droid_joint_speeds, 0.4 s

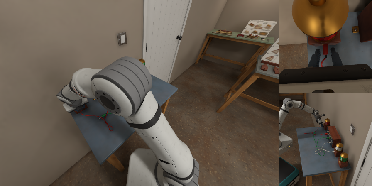R joints -66 27 97 -15 31 28, 344 573 59, 29 34 -89, 76 -65 0, 29. Torso joints 380. Base. Camera 5 156 564, 71 5 -70, 7 -100 0

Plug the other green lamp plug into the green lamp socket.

[0.09, -0.23, 0.09, 0.46, 0.18, -0.83, 0.73, 0.000, 0.000, 0.000, 0.000]
